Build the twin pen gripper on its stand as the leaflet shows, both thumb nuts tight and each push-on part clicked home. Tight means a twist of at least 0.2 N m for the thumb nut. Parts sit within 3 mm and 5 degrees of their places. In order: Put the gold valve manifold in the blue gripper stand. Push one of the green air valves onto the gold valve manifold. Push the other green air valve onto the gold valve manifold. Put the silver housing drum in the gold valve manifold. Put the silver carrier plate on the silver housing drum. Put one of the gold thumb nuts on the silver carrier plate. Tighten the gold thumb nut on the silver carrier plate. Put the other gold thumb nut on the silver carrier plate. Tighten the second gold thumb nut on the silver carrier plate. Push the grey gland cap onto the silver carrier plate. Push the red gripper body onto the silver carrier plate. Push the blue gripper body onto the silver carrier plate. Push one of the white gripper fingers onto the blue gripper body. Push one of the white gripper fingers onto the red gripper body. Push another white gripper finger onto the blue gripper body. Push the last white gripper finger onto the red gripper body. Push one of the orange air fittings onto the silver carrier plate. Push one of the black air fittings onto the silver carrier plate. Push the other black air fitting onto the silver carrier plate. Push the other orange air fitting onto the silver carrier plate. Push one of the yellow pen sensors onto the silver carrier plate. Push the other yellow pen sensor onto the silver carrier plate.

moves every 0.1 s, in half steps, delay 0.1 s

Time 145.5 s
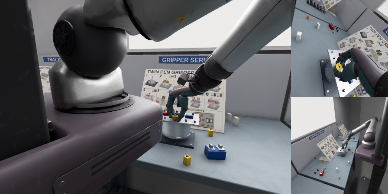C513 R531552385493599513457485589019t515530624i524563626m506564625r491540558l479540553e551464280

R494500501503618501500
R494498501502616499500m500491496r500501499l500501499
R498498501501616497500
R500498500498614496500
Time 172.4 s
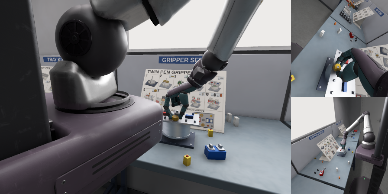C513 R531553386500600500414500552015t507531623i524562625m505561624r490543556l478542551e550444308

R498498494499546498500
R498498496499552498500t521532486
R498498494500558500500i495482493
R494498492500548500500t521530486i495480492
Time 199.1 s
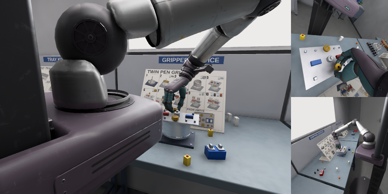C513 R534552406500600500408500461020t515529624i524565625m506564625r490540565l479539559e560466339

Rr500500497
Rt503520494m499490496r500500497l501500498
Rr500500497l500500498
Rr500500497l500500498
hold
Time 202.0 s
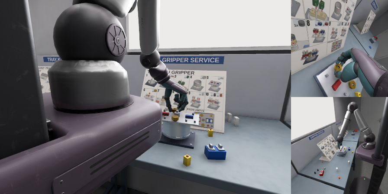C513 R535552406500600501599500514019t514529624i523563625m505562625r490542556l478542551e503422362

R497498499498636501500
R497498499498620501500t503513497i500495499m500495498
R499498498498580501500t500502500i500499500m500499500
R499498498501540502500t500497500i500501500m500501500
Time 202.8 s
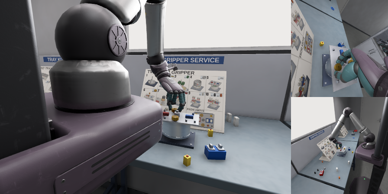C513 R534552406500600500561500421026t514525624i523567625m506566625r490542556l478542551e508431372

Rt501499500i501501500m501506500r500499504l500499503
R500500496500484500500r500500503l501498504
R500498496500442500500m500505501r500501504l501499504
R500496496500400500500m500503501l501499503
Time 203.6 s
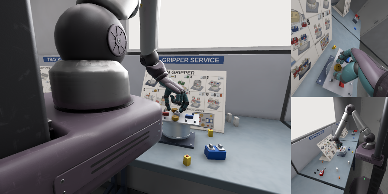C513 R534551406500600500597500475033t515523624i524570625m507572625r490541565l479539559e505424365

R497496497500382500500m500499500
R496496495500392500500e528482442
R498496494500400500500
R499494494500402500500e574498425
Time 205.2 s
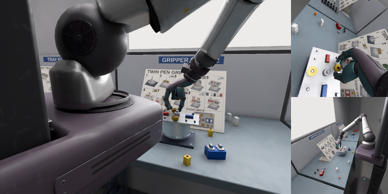C513 R534550406501600499427501568032t515523624i524570625m506570625r490541566l479539560e556453317

R500502500500366500500
R498504501498366501500t500504500i500496500m500495500
R498504501498364501500
R498504501498372501500t500504500i500496500m500495500e485532607
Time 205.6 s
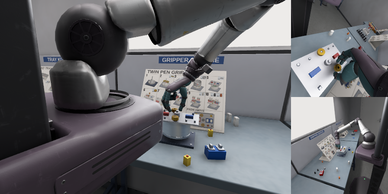C513 R534551406501600501401501484031t515524624i524569625m506569625r490541566l479539560e560464333

R498500501498408501500t500504500i500496500m500495500
Rt500499500i500496500m500495500
R500498500i500496500m500495500
Rm500500499
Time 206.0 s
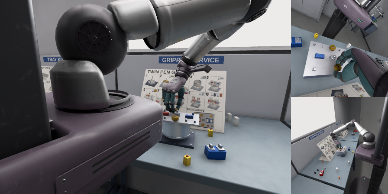C513 R534552406500600500426500433023t515526624i524565625m506564625r490541566l479539560e559468346

Rt500509498i499497499m500496498r500500499l500500499
R500500500500506500500t501517496i498494498m499493497r500500497l501500497
R499500498500544500500t501519495i498492497m499491496
R499500498500586500500t501514497i499493498m499492497r500500497l501501497
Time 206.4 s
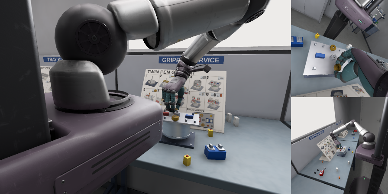C513 R534552406500600500427500431020t515528624i524563625m506563625r490541565l479539559e558468347

R499498498500618500500r500500497l501500497e518484410
R499498498500628500500l501500498
R499498498500632500500t501516496i499492498m500492497r500500497l500500498
R499500498502634499500t502518494i498491497m500491496l500500498
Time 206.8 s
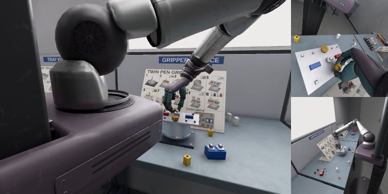C513 R534552406500600500404500473019t515528624i524563625m506562625r490541561l479539555e561465335

R499500498502634499500t502520494i498490497m500490496r500501497l500500498
R499500498502634499500r500501497l500501498
R499500498503632501500
R497500499503632501500r500501498l500501499
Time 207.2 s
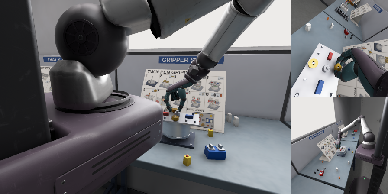C513 R534552406501600499418501557019t515529624i524563625m506562625r490541558l479540553e557455319

R497500497502632499500
R495500498500632500500
R497500497500624500500r499501499l500501499
R497500497502614499500
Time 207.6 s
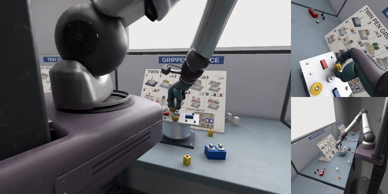C513 R534552406499600499482501598019t514528624i524562625m506562625r490542556l478541552e544435321

R497500497501604497500
R497498497499600498500e366448623
R498498496499600498500
R499498498499598498500e382482596
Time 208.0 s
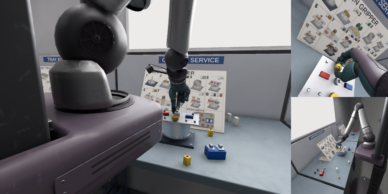C513 R534552406499600500538500592019t513529624i524562625m506562625r490543556l478542551e522421341

R497498499498596496500
R497498499498596496500t504520494e428504566
R497498499499602498500e470514552
R499500498498610501500
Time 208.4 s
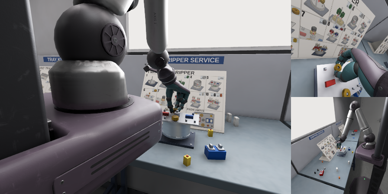C513 R535552406499600501583500556019t514528624i524562625m506562625r490543556l478542551e504419356

R497500499498620501500
R497500499498626501500
R496500500498630501500
R496500500499630503500t503519494i499492497m500491496
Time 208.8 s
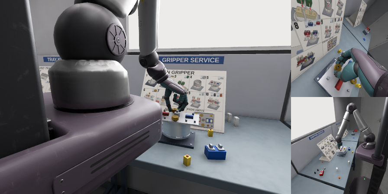C513 R535552406501600501599499484019t514528624i524562625m506562625r490543556l478542551e504423364

R496500500499602503500t502509498i499497499m500496498
R496500500499560503500t500499500i500501500m500501500
Rt500497500i500502500m500502500
R497500499500506500500t500495500i500503500m500503500
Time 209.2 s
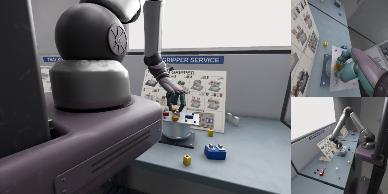C513 R534552406500600500570500429021t514528624i524564625m506563626r490543556l478542551e508430371

Rt500494500i500506500m500506500r500499502l500499501
Rt500497500i499506499m500507499r500498506l501498505
Ri500504500m500504500r500500505l500499504
Rt501501500i500501500r500499503l501498504
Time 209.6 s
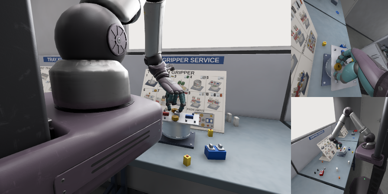C513 R534552406500600500569500427032t514523624i524570625m506570625r490541558l478540552e508430372

Rm500499500r500500502l501499504
R501498497r500500502l501499504
R503498497r500500502l500501503
Rr500500502l500500501
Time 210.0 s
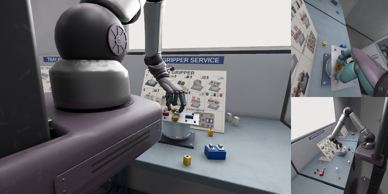C513 R534552406500600500569500427032t515523624i524571625m506571625r490541562l479539558e508430372

Rr500500502l500500501
Rr500500502
hold
Rr500499501
R501498497500488500500
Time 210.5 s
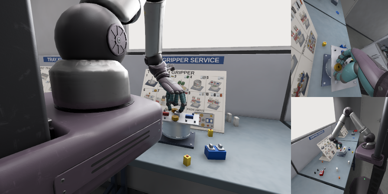C513 R534552406500600500569500427032t515523624i524571625m506570625r490541565l478539560e509430371

R501498497500448500500
R500496496500406500500
R500494496500378500500
R500492496500370500500
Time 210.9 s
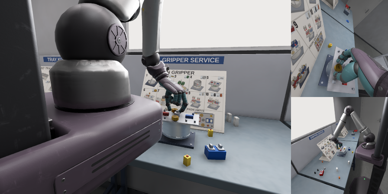C513 R535552406500600500589500454032t515523624i524571625m506570625r490540566l478539560e507428369

R499494498500370500500
R499494498500374500500
R497496497500382500500e510474441
R498496494501392502500e537484434
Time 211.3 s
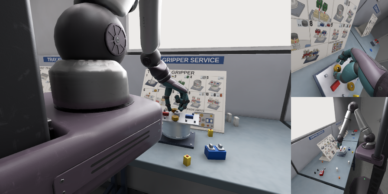C513 R535551407500600500596500528032t515523624i524571625m506570625r490540566l478539560e504420359

R497496493501398502500
R498494494501402502500
R498494494501402502500
R498496496501400502500
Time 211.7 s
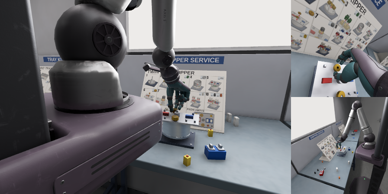C513 R534550406500600499563501578032t515523624i524571625m506570625r490540566l478539560e511418348

R501496497503398501500
R503496497503392501500
R504496498504384500500e643600367
R506496498504376500500
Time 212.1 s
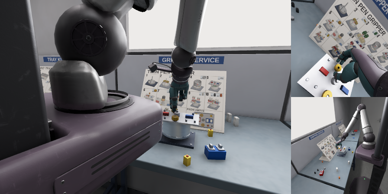C513 R533551406500600498506502600032t515524624i524571625m506570625r490540566l478539560e531425330

R506498499503370501500
R506500499503368501500t499498500
R504502500501368502500
R502502499501368502500
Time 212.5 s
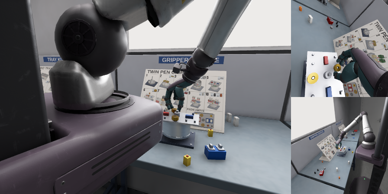C513 R534550406501600499443501582032t515524624i524571625m506570625r490540566l478539560e551445316

R500502500501368502500
R500502500501366502500
R500504500498366501500
R498504501498366501500t500504500i500495500m500495500
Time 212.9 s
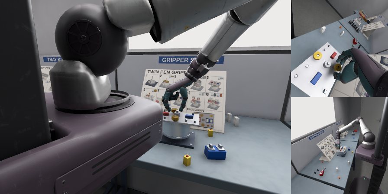C513 R535551406500600501400500508033t515523624i524571625m506570625r490540566l478539560e560460325

R498504501498368501500
R498502501498380501500t500504500i500495500m500495500e485528596
R498500501498420501500t500504500i500495500m500495500
Ri500495500m500495500
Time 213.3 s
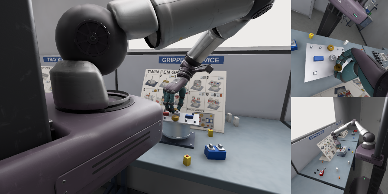C513 R535552406500600501421500438024t515527624i524565625m506565625r490540566l478539560e559467343

Rt500499500i500495500m500501500
R499498498499498498500t500502499i500499499m500499499
Rt500511497i499496498m500495497r500500499l501501498
R500500500500512500500t501517496i499494498m500492497r500500497
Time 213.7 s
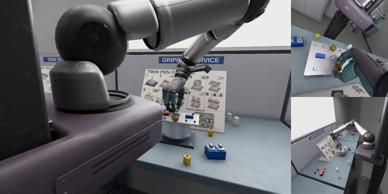C513 R534552406500600500428500431022t515527624i524563625m506564625r490540566l478539560e558468347

R499500498500552500500t501515496l501501497
R499500498502594499500i499493498r500500497
R498498496502622499500t501514496r500500497l501500498
R499498498502630499500t501515496m500492497l500500498e513474392
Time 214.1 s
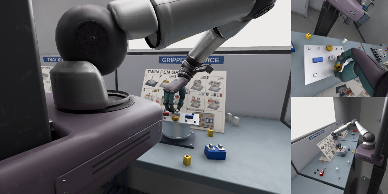C513 R534552406500600500413500450019t515529624i524563625m506564625r490540563l479540557e559467342

R499498498501632502500t501517495i498492498m499491497r500500497l500500498
R500498500501632502500t502519494i498491497m499489496l500500498
R499500498503634501500t502520494r500501497l500501498
R500500500502634499500l500501498
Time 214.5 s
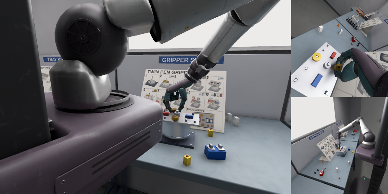C513 R534552406500600499406500534019t515529624i524562625m506564625r490540559l479540554e560461324

R500500500502634499500r500501498l500501498
R500500500502632499500r500501498l500501498
R499500498502632499500
R497500499502628499500
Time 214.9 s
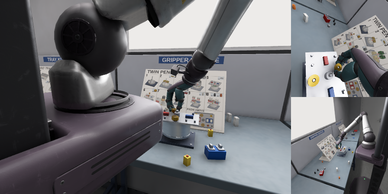C513 R534552406500600499458501591019t516529624i524562625m506563625r490541557l478542551e552445316

R499500498500620500500r500502499
R499500498499612498500
R501500497499604498500e367432627
R501498497501600497500
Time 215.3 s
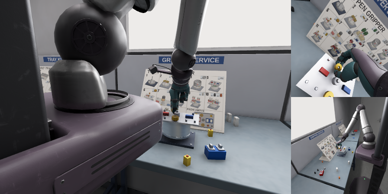C513 R534552406499600499527501596019t516529624i524562625m505563625r490543556l478542551e532426332

R501498497501598497500
R501498497499596498500e390484593
R501498497499596498500
R502498499499598498500e442506562
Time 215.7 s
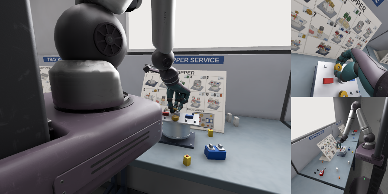C513 R534552406499600501576500565019t516529624i524562625m505563625r490543556l478542551e512419350

R502500499497606499500e480518550
R501500497498616501500
R501500497498624501500t500521493m500492497
R498500496498628501500
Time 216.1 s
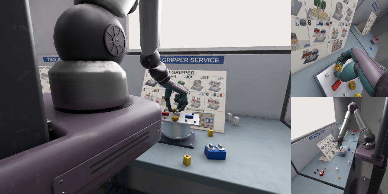C513 R535552406500600501600500507019t516528624i524561625m505562625r490543556l478542551e505421360

R498500496498630501500
R498500496499624503500t501516495i499494498m500494497
R497500497499590503500t500505499i500498499m500498499
R499500498499548503500t500499500i500501500m500501500
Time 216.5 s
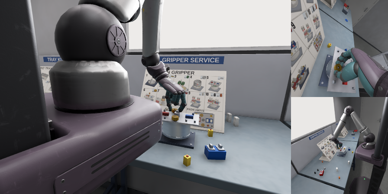C513 R535552406501600501577500437019t515528624i524562625m506562625r490543556l478542551e508428369

Rt500497500i500503500m500503500
R499500498t500495500i500505500m500504500
Rt500495500i499507500m500507500r500498504l501498504
Rt500498500m500505500l500499503
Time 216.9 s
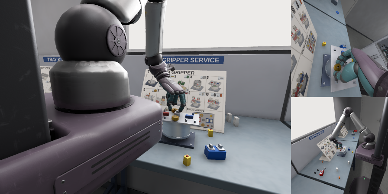C513 R534552406500600500569500427026t515525624i524565625m506565625r490543556l478542551e510430371

Rr500498507l501498506
Rt500501500r500500504l500499503
Rr500500502l500500503
R501498497500478500500m501500500r500500502l500500502
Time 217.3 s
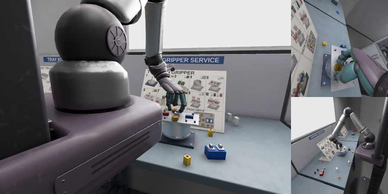C513 R534552406500600500569500428033t515523624i523570625m506570625r490541562l478539557e510430371

R501496497500436500500
R501494497500396500500
R499494498500374500500r500500502l501500501
R499494498502370499500
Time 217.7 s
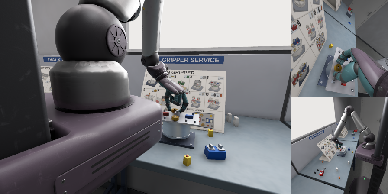C513 R535552406500600500591500459032t515523624i523570625m507570625r490541564l478539558e508427368

R499494498502370499500l500500501
R498494496500376500500r500499501
R498494494500384500500e520476439
R498496494500392500500e545486433
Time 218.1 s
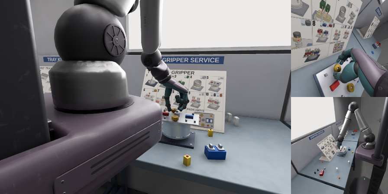C513 R535551407500600500595500533032t515523624i523570625m507570625r490540566l478539559e505420358

R498496494501396502500
R498496494501398502500
R498496494501398502500
R498496494501396502500
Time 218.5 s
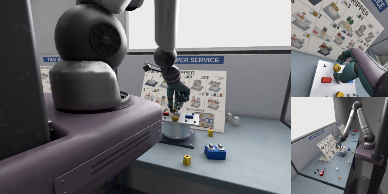C513 R534551406500600499558501582032t515523624i523570625m507570625r490540566l478539559e514419347

R501494497503394501500
R503496497503388501500
R506496498503380501500e637610378
R507498497503372501500
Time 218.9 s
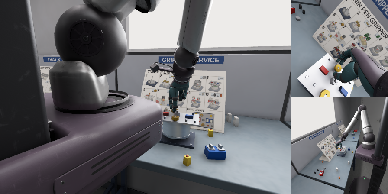C513 R533551406500600499497501600032t515524624i523570625m507570625r490540566l478539559e534427328

R508500499503368501500
R506502498503368501500
R504502498503368501500
R500502500501368502500
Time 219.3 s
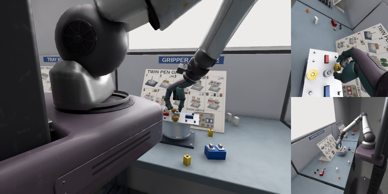C513 R534551406501600499435501576032t515523624i523571625m507570625r490540566l478539559e553448316

R500502500499368503500
R500504500498368501500
R500504500498366501500t500502500i500499500m500498500
R498504501498366501500t500505500i500496500m500495500
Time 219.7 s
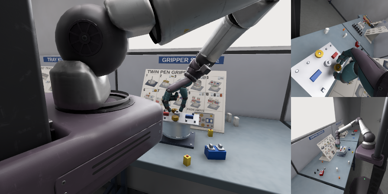C513 R535552406500600500400500499032t515523624i523570625m507570625r490540566l478539559e560462327

R498502501498368501500
R498500501498398501500t500504500i500496500m500495500
Rt500504500i500496500m499500500
R499500498500478500500t499499500i500496500m500501500
